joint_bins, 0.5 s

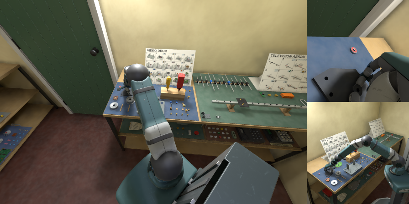R joints 21 55 81 7 0, 707 -238 2, 1 0 -100, 93 -37 1, 6, tips 18 31 106, 19 61 108, 6 43 64. Torso joints 571. Base. Head -43 49. Camera -2 120 735, 49 -45 -75, -68 -73 0

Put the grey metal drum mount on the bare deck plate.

131 100 149 135 127 0 128 129 128 128 128 128 128 129 127 128 128 128 128 128 128
